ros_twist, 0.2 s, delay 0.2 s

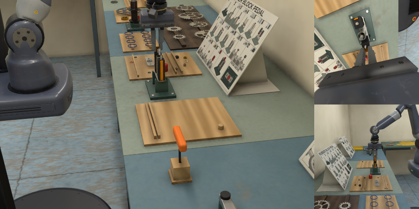R 481 57 1001, 0 0 -100, -100 0 0, 11. Base. Camera 295 -1205 1456, 13 87 -47, 99 -15 -2

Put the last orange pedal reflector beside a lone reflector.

twist: {linear: {x: 0.000, y: -0.001, z: -0.003}, angular: {x: 0.00, y: 0.00, z: 0.00}}
gripper: {position: 0.026}
cmd_vel: {linear: {x: 0.000, y: 0.000}, angular: {z: 0.00}}
